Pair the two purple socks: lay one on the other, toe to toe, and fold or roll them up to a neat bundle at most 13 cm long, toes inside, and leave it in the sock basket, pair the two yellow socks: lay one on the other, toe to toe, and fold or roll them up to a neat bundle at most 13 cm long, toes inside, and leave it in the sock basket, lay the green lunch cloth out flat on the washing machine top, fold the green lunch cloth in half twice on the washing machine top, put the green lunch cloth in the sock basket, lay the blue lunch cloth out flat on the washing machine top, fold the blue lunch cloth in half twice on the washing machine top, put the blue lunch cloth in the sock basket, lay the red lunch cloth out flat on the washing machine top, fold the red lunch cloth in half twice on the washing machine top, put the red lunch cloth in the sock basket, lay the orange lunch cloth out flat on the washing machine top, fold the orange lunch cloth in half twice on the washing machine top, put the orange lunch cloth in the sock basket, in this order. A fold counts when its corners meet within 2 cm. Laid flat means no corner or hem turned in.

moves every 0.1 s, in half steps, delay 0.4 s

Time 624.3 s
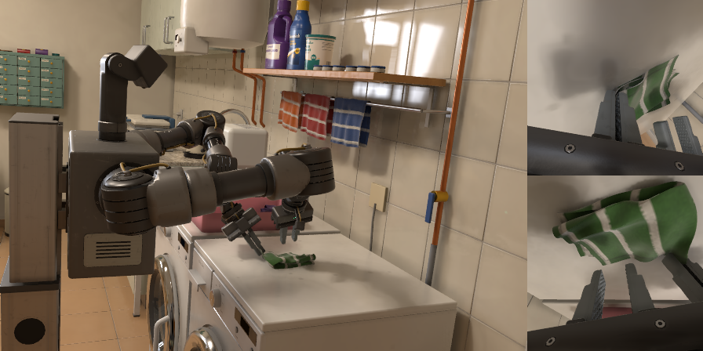C511 R530615620499588548408518464026e529546526 L510627618564576487575441530003e458544682

R504498508500500502500
R502498504
hold
hold
R500504500498500498493
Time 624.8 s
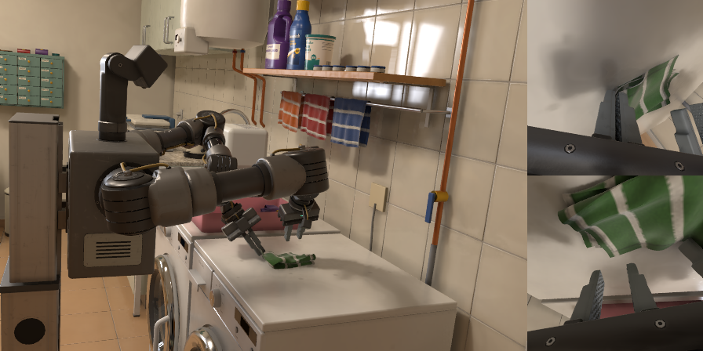C511 R533615625494588548408514464029e527547531 L510627618564576487575441530003e458544682

R498508502496502498486
R498516504492502496500e486492524
R498522504488502496491
R496526506488502494500
R496528504488502496492
R498528502490502496500
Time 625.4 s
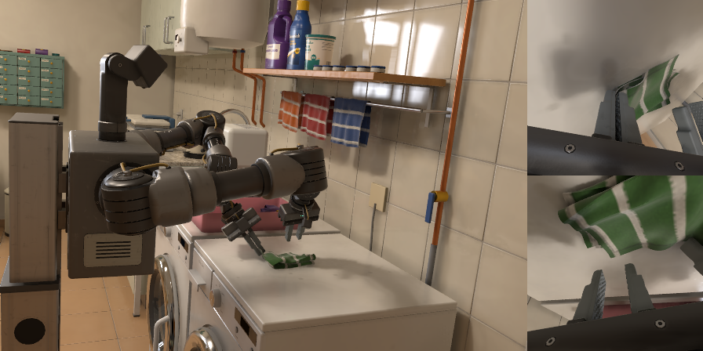C511 R533616625495588547408514464018e526547532 L510627618564576487575441530003e458544682

R498526502492500496500
R498522502496500498500
R498520500
R500520498
R502518498
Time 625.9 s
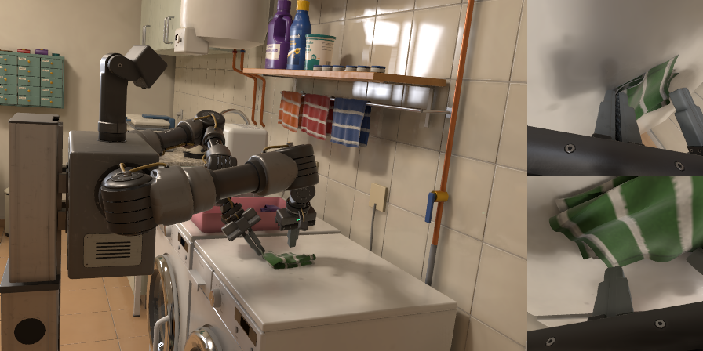C511 R532622627499592538408514464000e522547540 L510627618564576487575441530003e458544682

R502514500
R500510500
R500506498
R504502496
R508500494
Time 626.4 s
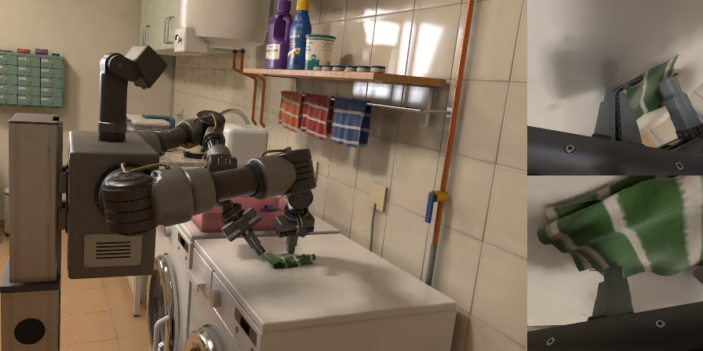C511 R532628627500593536408514464000e521551542 L510627618564576487575441530003e458544682

R510500492
R514500490
R516500490
R516500488
R516500488
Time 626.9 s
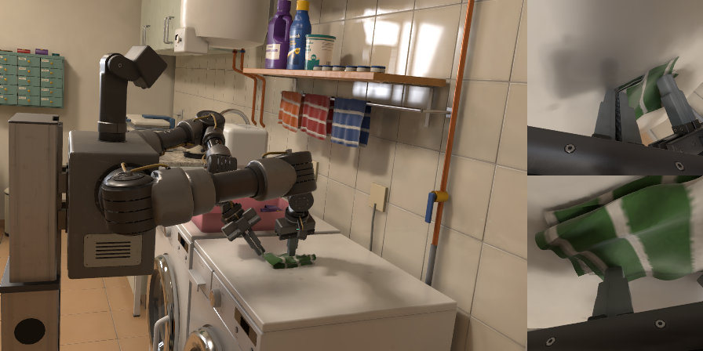C511 R533629626500593537408514464000e522552541 L510627618564575487575441530003e458544682

R514500488
R514500490
R510500492
R508500494
R504494494
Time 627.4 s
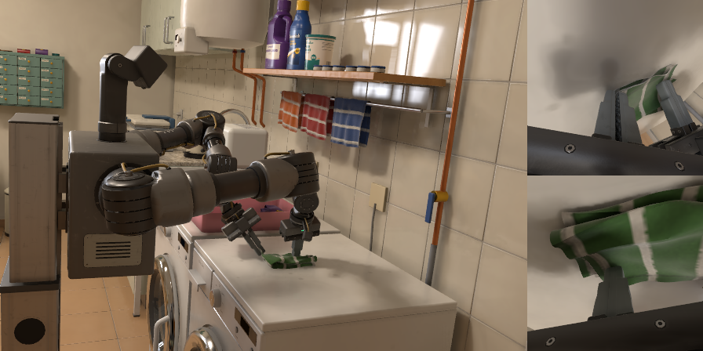C511 R537629623500593536408514464000e523552539 L510627618564575487575441530003e458544682

R502488496
R502476496
R500470498
R500466498
R500468498
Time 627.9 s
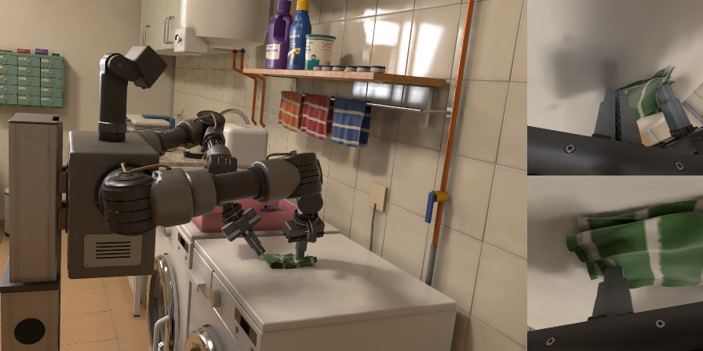C511 R539628621500593536408514464000e524551537 L510627618564576487575441530003e458544682

R502474498
R500482498
R500490500
R500494500
hold
